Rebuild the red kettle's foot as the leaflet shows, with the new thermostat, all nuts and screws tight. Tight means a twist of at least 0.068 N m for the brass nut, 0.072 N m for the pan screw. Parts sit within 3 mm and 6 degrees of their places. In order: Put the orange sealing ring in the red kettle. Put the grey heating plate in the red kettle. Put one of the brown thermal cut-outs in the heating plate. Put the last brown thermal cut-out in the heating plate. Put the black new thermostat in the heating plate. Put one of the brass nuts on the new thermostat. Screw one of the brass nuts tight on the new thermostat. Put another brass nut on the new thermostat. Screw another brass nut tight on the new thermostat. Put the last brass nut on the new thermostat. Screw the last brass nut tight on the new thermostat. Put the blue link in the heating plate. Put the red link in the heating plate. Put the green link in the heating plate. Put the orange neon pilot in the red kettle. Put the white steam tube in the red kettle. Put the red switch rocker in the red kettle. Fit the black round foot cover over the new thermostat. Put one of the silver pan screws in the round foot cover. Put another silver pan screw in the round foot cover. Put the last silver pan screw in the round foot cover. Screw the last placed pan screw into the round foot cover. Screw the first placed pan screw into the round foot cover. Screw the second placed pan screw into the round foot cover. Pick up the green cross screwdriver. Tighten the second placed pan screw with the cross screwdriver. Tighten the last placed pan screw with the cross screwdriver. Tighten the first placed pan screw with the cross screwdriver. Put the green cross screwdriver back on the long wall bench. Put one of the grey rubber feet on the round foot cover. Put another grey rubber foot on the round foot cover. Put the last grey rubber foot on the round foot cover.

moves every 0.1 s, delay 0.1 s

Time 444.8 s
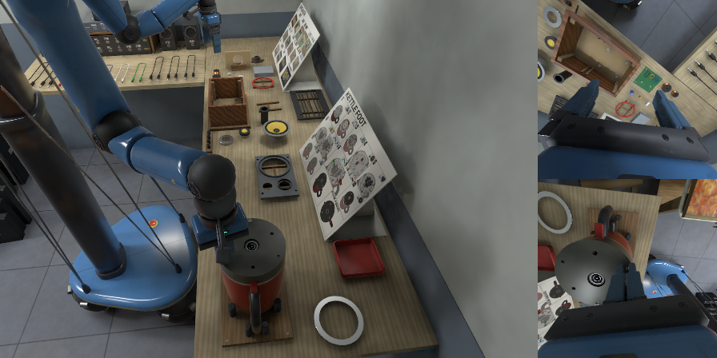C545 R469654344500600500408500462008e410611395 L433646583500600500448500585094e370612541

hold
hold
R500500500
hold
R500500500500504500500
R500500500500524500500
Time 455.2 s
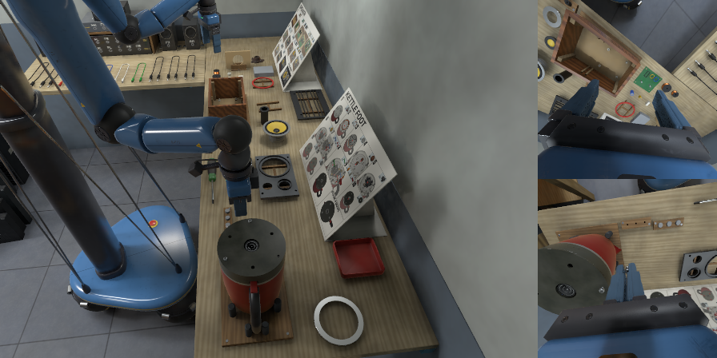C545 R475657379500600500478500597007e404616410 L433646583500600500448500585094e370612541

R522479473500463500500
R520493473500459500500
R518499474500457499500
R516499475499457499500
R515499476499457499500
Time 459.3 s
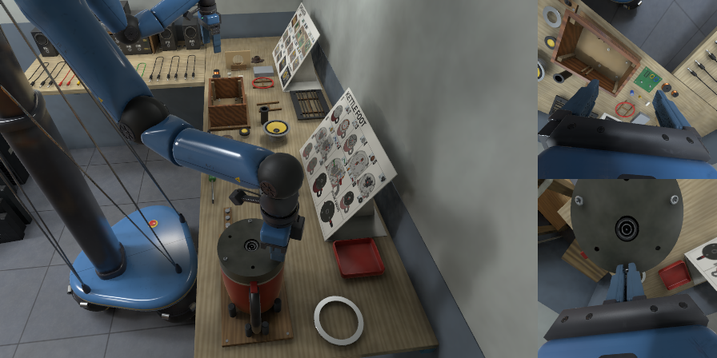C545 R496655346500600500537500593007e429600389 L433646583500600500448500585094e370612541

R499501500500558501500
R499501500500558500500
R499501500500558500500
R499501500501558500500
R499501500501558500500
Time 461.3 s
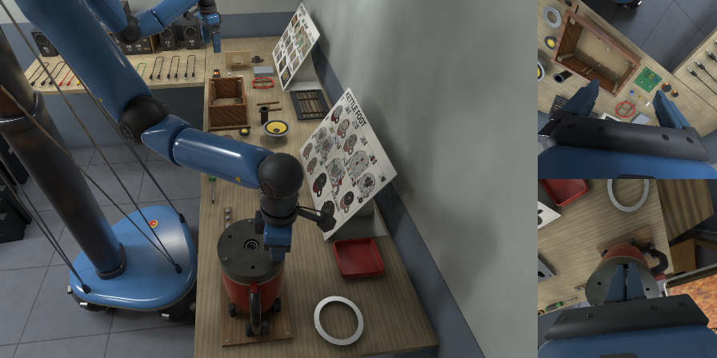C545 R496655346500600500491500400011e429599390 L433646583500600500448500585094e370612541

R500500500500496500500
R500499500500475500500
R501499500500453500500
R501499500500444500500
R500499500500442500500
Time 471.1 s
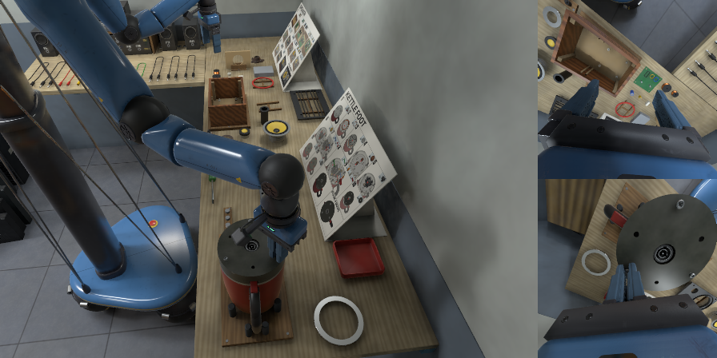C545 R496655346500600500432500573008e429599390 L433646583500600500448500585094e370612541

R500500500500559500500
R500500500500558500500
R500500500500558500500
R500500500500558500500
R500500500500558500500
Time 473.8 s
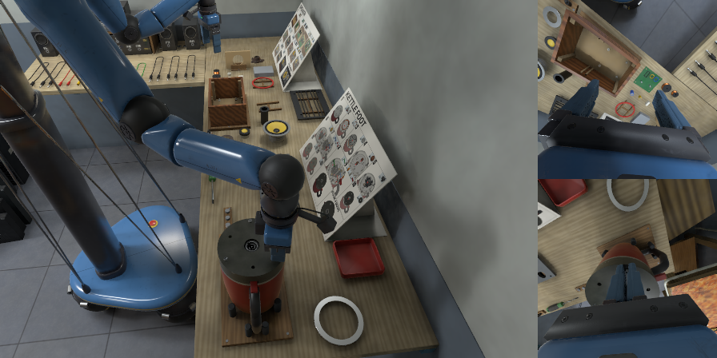C545 R496656346499600500489500401008e429599389 L433646583500600500448500585094e370612541

hold
hold
hold
hold
R499500500500498500500
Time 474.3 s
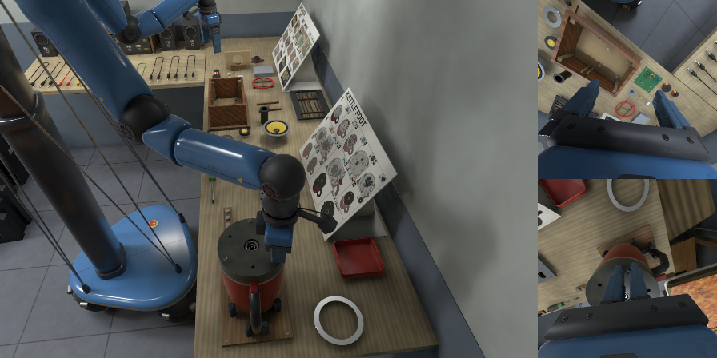C545 R497656347499600500489500401014e429599389 L434646583500600500448500585094e370612541

R499500500500480499500
R499500500500458499500
R499500500500446500500
R500500500500443500500
R500500500500442500500
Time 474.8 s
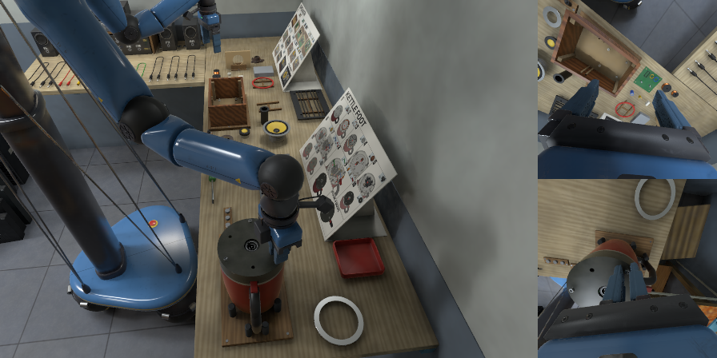C545 R496656347500600500552500414014e429599390 L433646583500600500448500585094e370612541

R500500500500441500500
R500499500500442500500
R500499500500442500500
R499500500500442500500
R500500500500442500500
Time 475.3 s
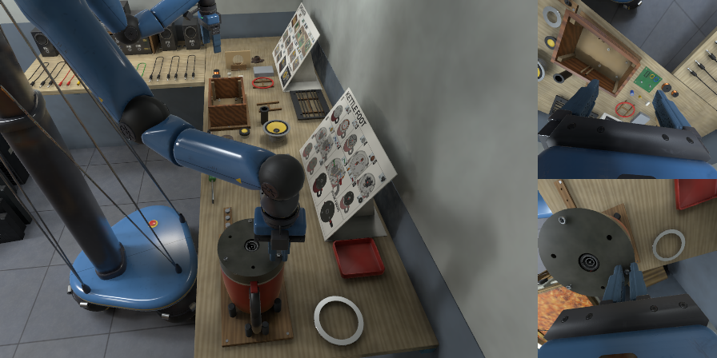C545 R496656346500600500600500509014e429599389 L433646583500600500448500585094e370612541

R500500500500442500500
R500499500500442500500
R499500500500441500500
R500500500500441500500
R500500500500442500500
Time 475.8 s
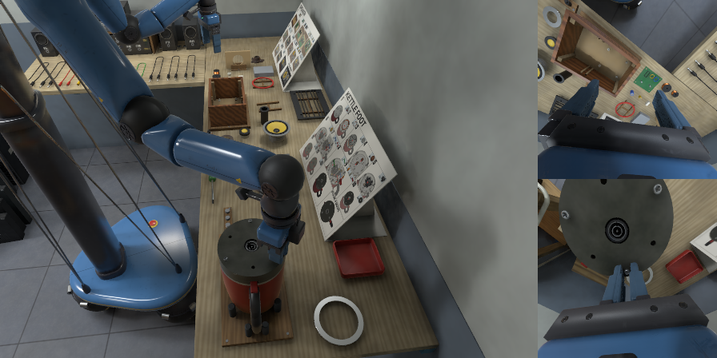C545 R496656347500600500535500594014e429599389 L434646583500600500448500585094e370612541

R500499500500442500500
R500499500500442500500
R500500500500442500500
R499500500500442500500
R499500500500441499500
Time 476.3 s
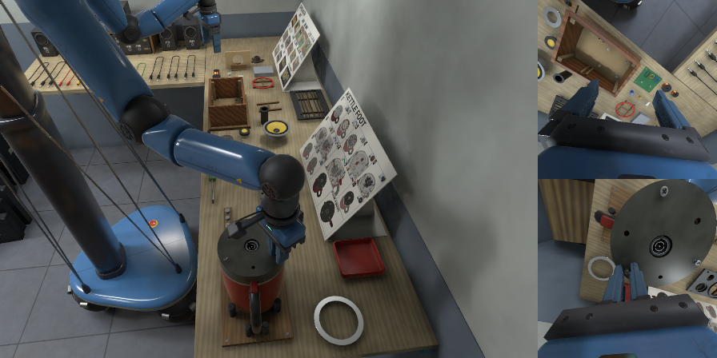C545 R496656347500600500431500573014e429599389 L434646583500600500448500585094e370612541

R500500500500442499500
R500500500500443500486
R500500500500460500500
R500499499500483500500
hold
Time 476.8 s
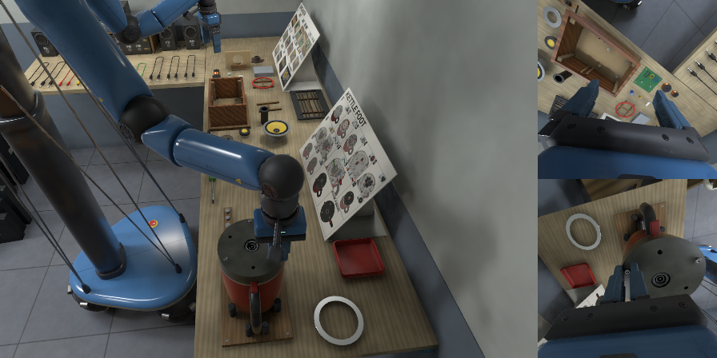C545 R496656347500600501401500490009e429599389 L433646583500600500448500585094e370612541

hold
R500500500499518500500
R500500500499542500500
R500500500500555500500
R500500500500558500500
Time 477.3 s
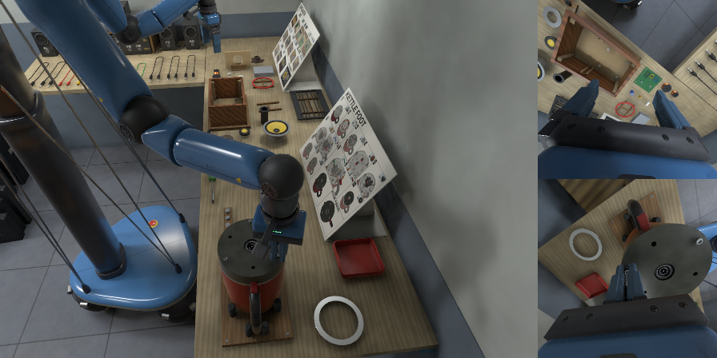C545 R496656347500600500405500530008e429599390 L433646583500600500448500585094e370612541

R500500500500558500500
R500500500500558500500
R499500500500558500500
R499500500500558500500
R500500500500559500500
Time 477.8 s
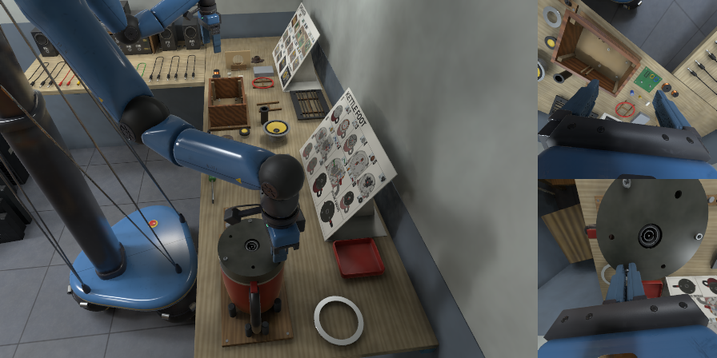C545 R496656346500600500485500599008e429599390 L434646583500600500448500585094e370612541

R500500500500559500500
R500500500500558500500
R500500500500559500500
R500500500500559499500
R500500500500558499500
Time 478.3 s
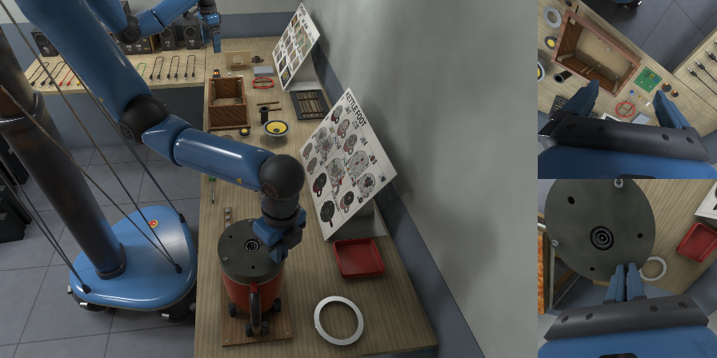C545 R496656346500600500583500556008e429599389 L433646583500600500448500585094e370612541

R500500500500558500500
R500500500500558500500
R500500501500558500500
R500500500500559500500
R500500500500559500500
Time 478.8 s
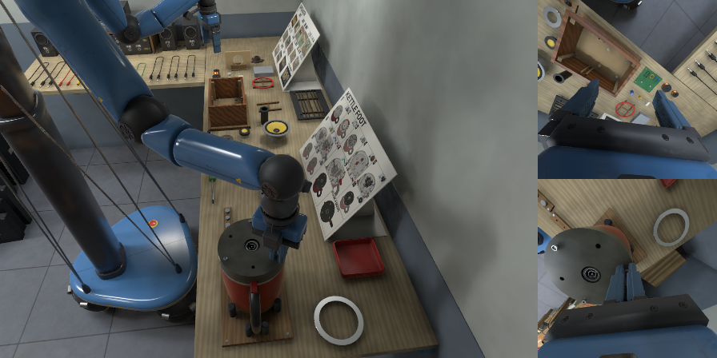C545 R496656346500600500587500451008e429599389 L433646583500600500448500585094e370612541

R500500500500558500500
R500500500500558500500
R500500500500558500500
R500500500500541500500
R500500500500517500500
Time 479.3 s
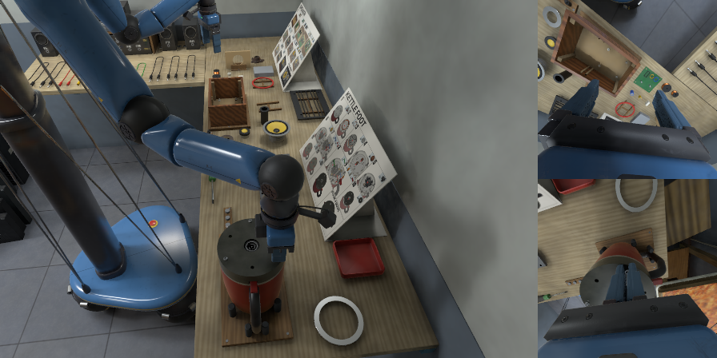C545 R496656346500600500497500400008e429599389 L433646583500600500448500585094e370612541

hold
hold
R500500500500500500515
R500500500500500500506
hold
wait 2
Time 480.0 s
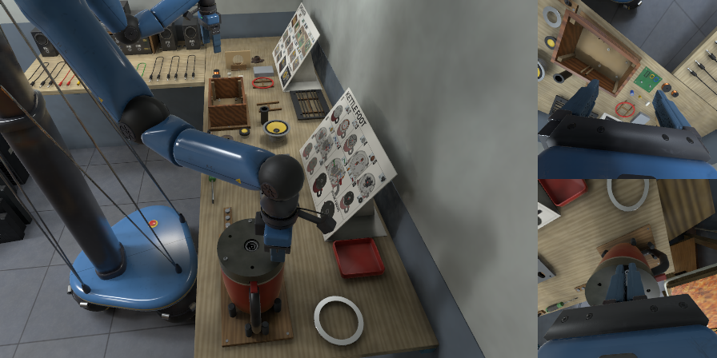C545 R496656346500600500490500401015e429599389 L433646583500600500448500585094e370612541

hold
R500500500500492500500
R500500500500470500500
R500500500500450500500
R500500500500443500500
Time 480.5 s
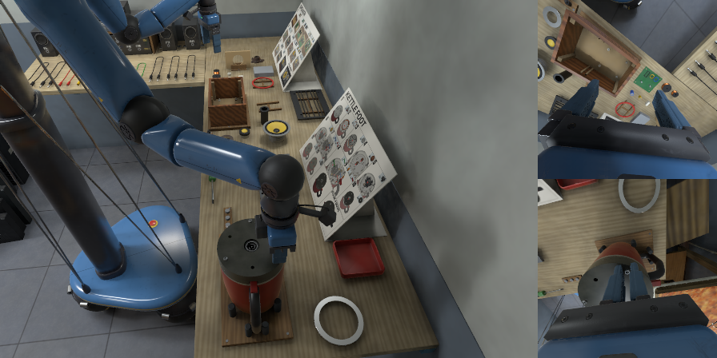C545 R496656346500600500521500402014e429599389 L433646583500600500448500585094e370612541

R500500500500442500500
R500500500500442500500
R499501500500442500500
R499501500500442500500
R499500500500442500500
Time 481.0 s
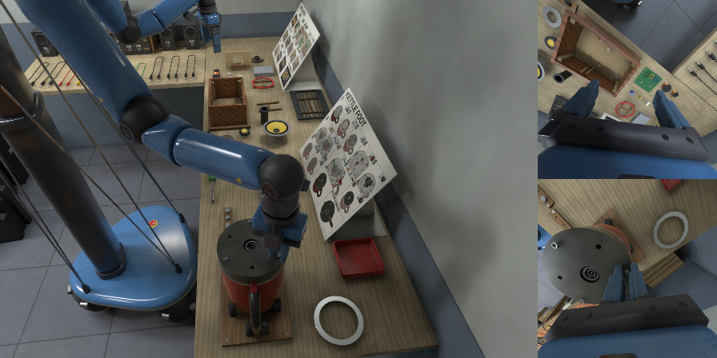C545 R496656347500600500597500475014e429599390 L433646583500600500448500585094e370612541

R500501500500442500500
R500501499500441500500
R500501499500441500500
R500501499500442500500
R500501499500442500500
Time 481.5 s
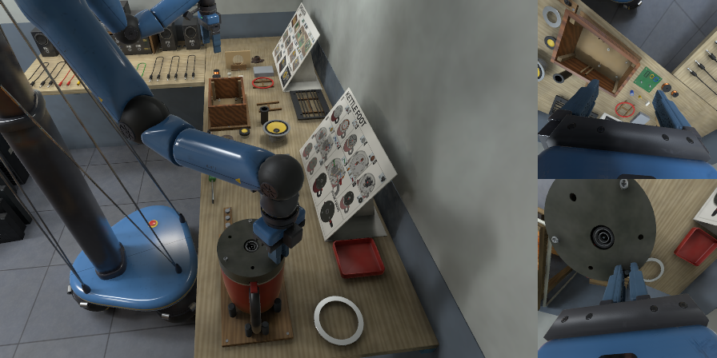C545 R496656347500600500564500577014e429599389 L433646583500600500448500585094e370612541

R500501499500442500500
R500501499500442500500
R501500500500442500500
R501500500500441499500
R500500500500441499500
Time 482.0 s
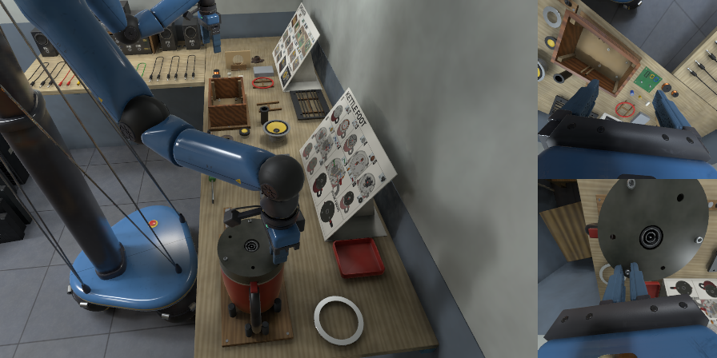C545 R496656346500600500459499591014e429599389 L433646583500600500448500585094e370612541

R500501500499442500500
R500501500499442500500
R500500500500442500500
R500501500500449500486
R500501499500471500500
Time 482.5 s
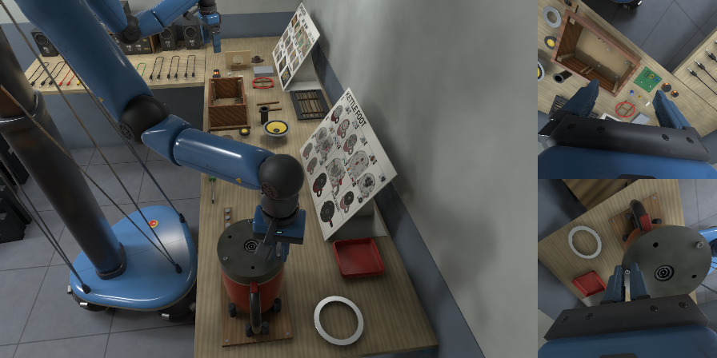C545 R496656347500600500400500505014e429599390 L433646583500600500448500585094e370612541

hold
hold
hold
hold
R500500499500508500500
R500500499500530500500
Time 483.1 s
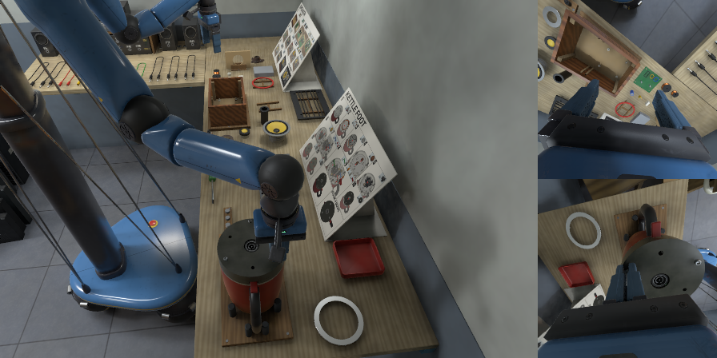C545 R496656347500600500401500489008e429599389 L433646583500600500448500585094e370612541

R500500500500550500500
R500500500500557500500
R500500500500558500500
R500500500500558500500
R500500500500558500500
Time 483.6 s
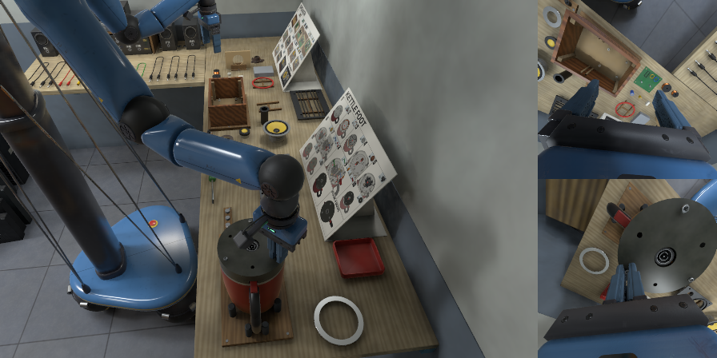C545 R496656346500600500427500569008e429599390 L434646583500600500448500585094e370612541

R500500500500558500500
R500500500500558500500
R500500500500559500500
R500500500500559500500
R500500500500558500500
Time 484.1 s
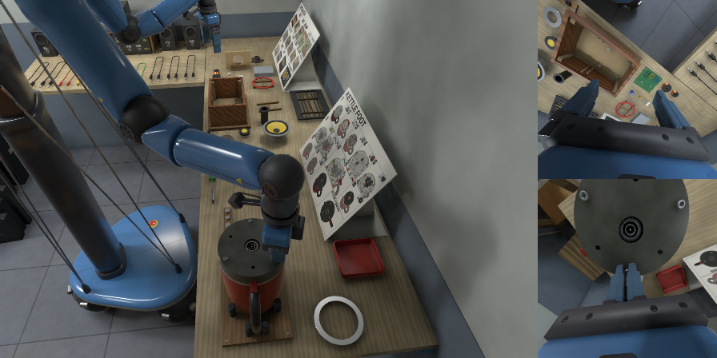C545 R496656346500600500529500596008e429599389 L433646583500600500448500585094e370612541

R500500500500558500500
R500500500500559500500
R500500500500559500500
R500500500500558500500
R500500500500558500500
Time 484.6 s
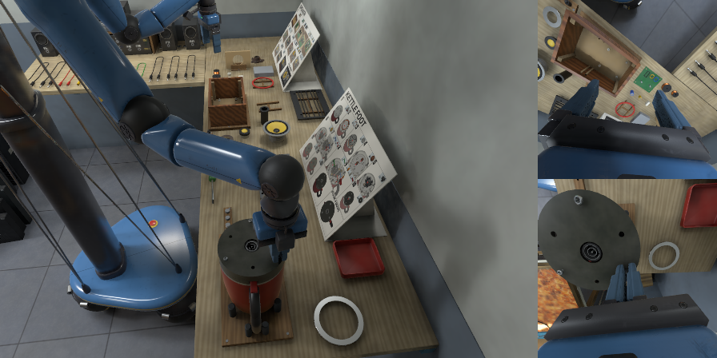C545 R496656346500600500599500515008e429599389 L433646583500600500448500585094e370612541

R500500500500559500500
R500500500500559500500
R500500500500558500500
R500500500500558500500
R500500500500558500500
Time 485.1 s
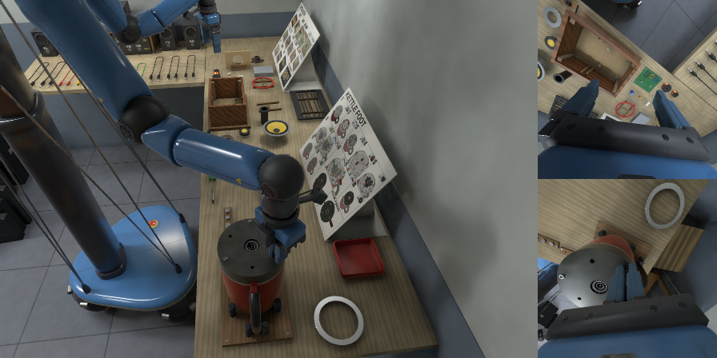C545 R496656346500600500557500418008e429599389 L433646583500600500448500585094e370612541

R500500500500551500500
R500500500500529500500
R500500500500509500500
hold
hold
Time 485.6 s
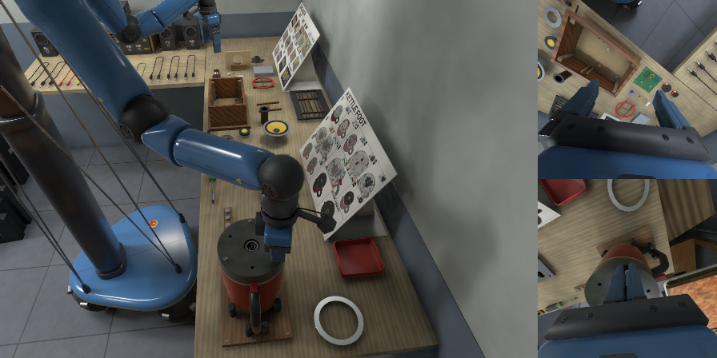C545 R496656346500600500490500400008e429599389 L433646583500600500448500585094e370612541

hold
hold
R500501500
hold
hold
R500501501500500500514
R500501501500500500506
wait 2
R500501500
hold
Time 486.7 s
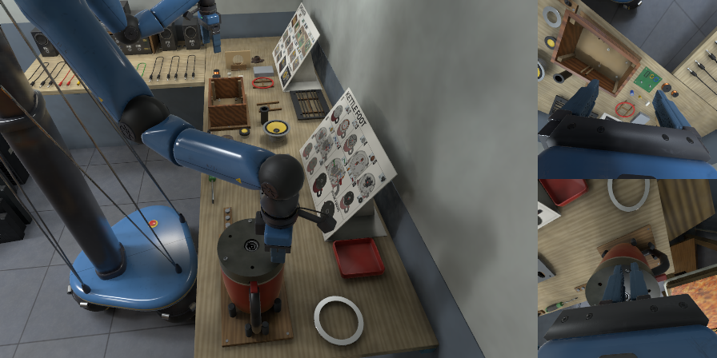C545 R496656347500600500490500400014e429599390 L433646583500600500448500585094e370612541

R500501500500493500500
R500501500500471500500
R500501500500451500500
R499501499500443500500
R499501499500442500500
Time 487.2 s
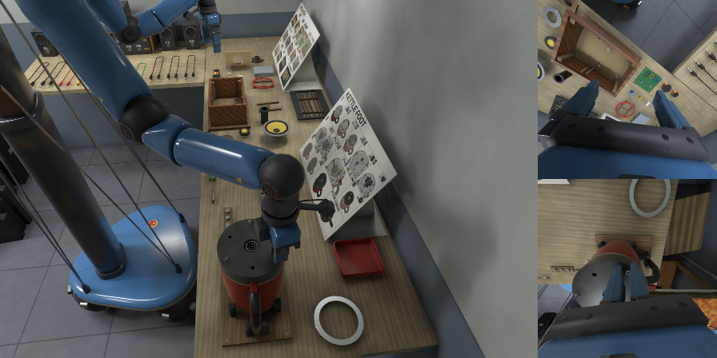C545 R496656347500600500541500409014e429599390 L433646583500600500448500585094e370612541

R500501499500442500500
R500501499500441500500
R500501499500442500500
R500501499500450500486
R500501500500472500500
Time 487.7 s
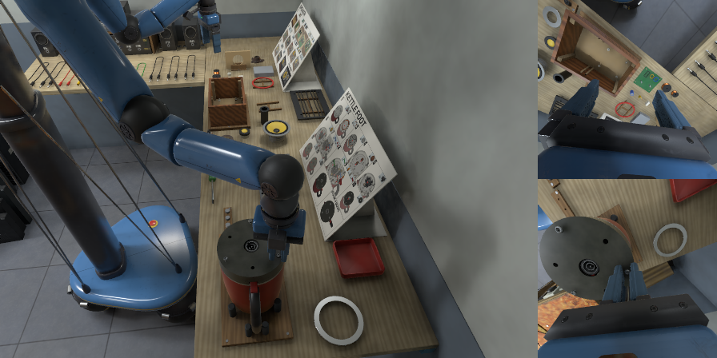C545 R496656347500600500600500495014e429599390 L433646583500600500448500585094e370612541

R500501500500491500500
hold
hold
hold
R500501500500508500500
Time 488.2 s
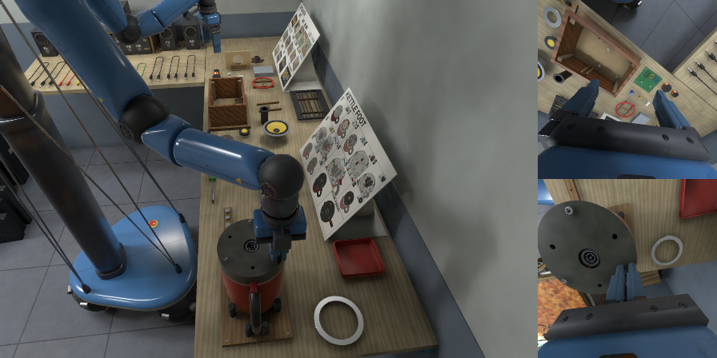C545 R496656347500600500599500511008e429599389 L433646583500600500448500585094e370612541

R500501500500530500500
R500501500500550500500
R500501500500557500500
R500501500500559500500
R500501500500559500500
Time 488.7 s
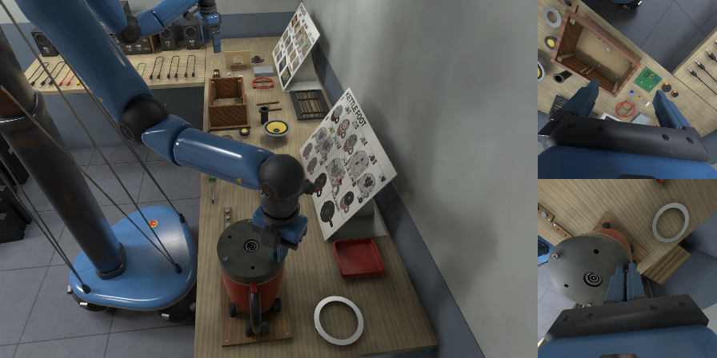C545 R496656347500600500581500442008e429599390 L433646583500600500448500585094e370612541

R500501500500559500500
R500501500500559500500
R500501500500552500514
R499501500500529500505
R499501500500509500500
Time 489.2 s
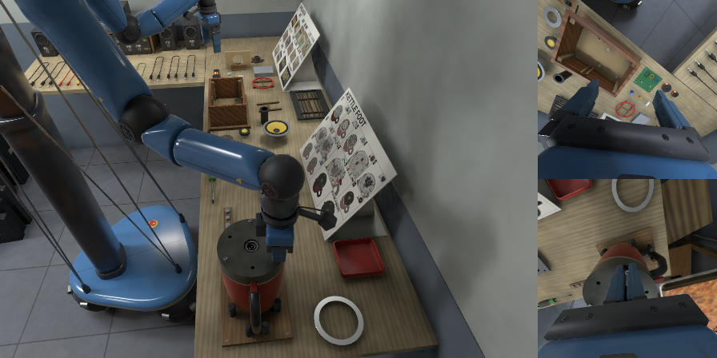C545 R496656346500600500494500400008e429599389 L433646583500600500448500585094e370612541

R500501501500502500500
R500501501500494500500
R500501500500474500500
R500501500500456500500
R500501499500450500500
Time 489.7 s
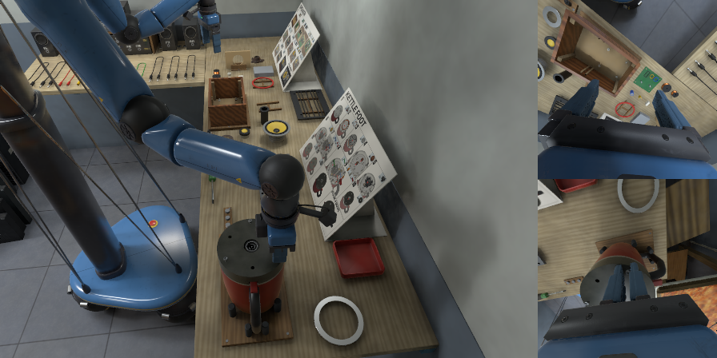C545 R496656347500600500517500401013e429599390 L433646583500600500448500585094e370612541

R499501499500455500500
R499501499500475500500
R500501500
R500501500500499500500
hold
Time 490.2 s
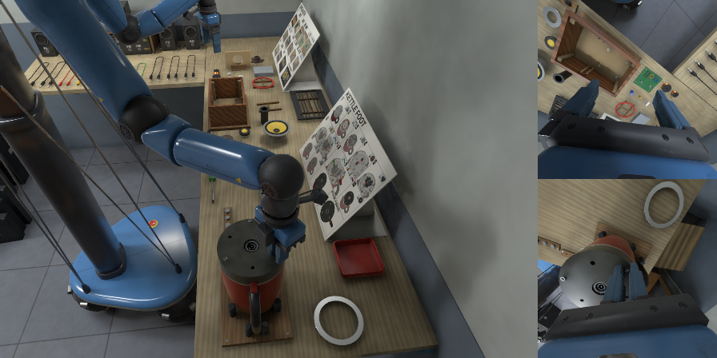C545 R496656347500600500563500423013e429599390 L433646583500600500448500585094e370612541

hold
R500501499500501500487
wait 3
R500501500
hold
R500501500500507500500
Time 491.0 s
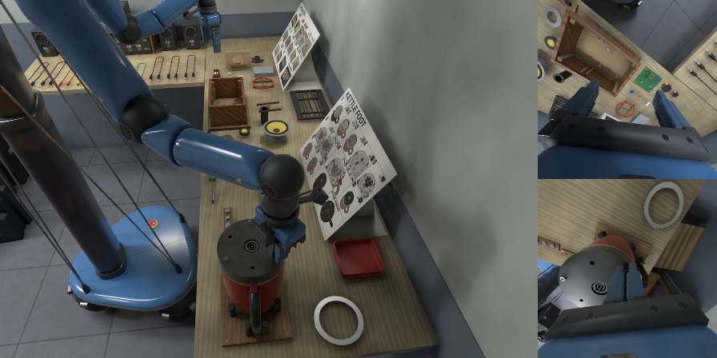C545 R496656347500600500564500423008e429599389 L433646583500600500448500585094e370612541

R500501500500526500500
R500501500500544500500
R500501500500551500500
R500501500500546500514
R500501501500527500505
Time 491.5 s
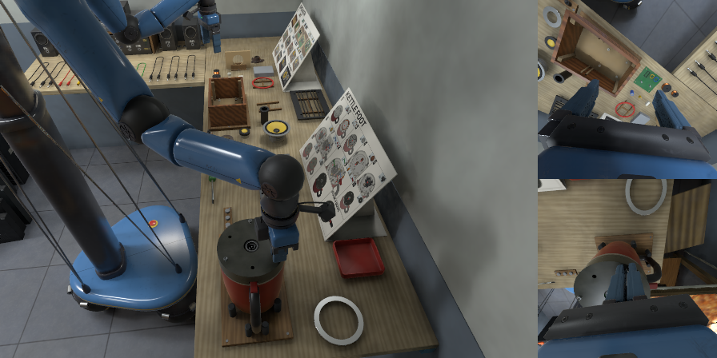C545 R496656346500600500514500401008e429599389 L433646583500600500448500585094e370612541

hold
hold
hold
hold
R500501499500494500500
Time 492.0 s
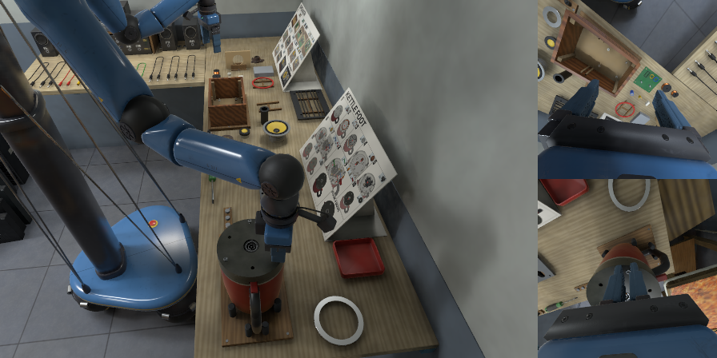C545 R496656347500600500491500400013e429599390 L433646583500600500448500585094e370612541

R500501499500475500500
R500501499500457500500
R500501500500450500500
R500501500500455500500
R500501500500475500500
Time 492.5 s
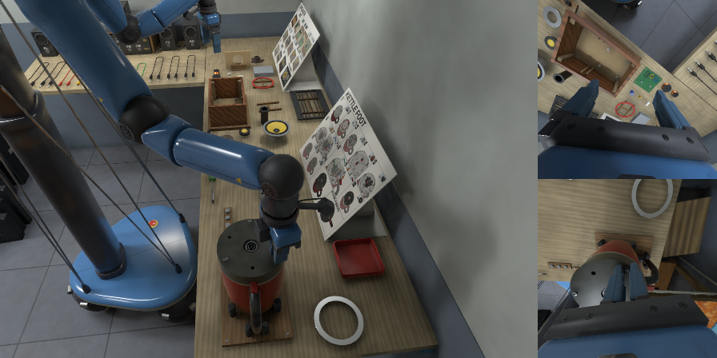C545 R496656347500600500544500410013e429599390 L433646583500600500448500585094e370612541

R500501500500492500500
hold
hold
R500495499500477500500
R500490499500454500500
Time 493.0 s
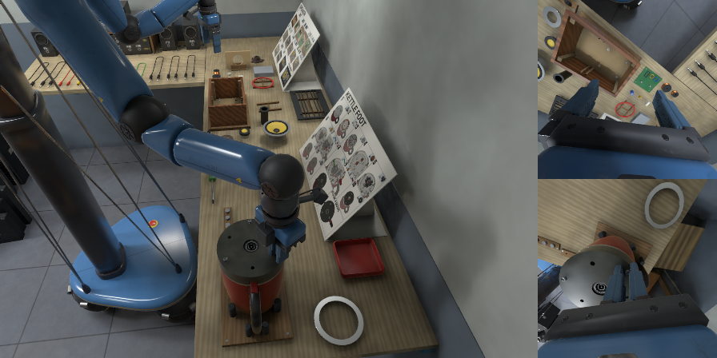C545 R496656347500600500564500423013e429599390 L433646583500600500448500585094e370612541

R500490500500446500500
R500494500500445500500
R499497501500445500500
R499498502500445500500
R497499505500445500500
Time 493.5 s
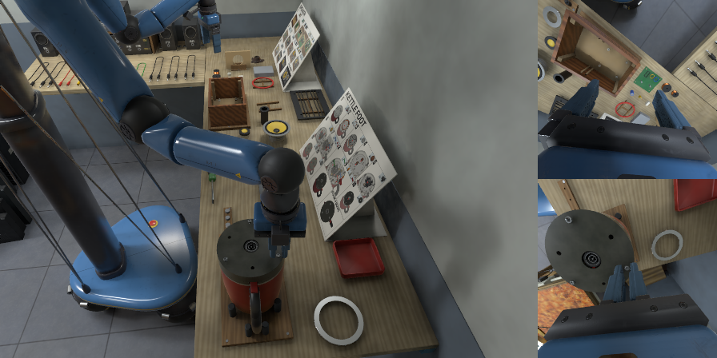C545 R496652347500600500599500510013e429599390 L433646583500600500448500585094e370612541

R494499508500445500500
R491499512500445500500
R490499515500445500500
R488500517500445500500
R486500519500445500500
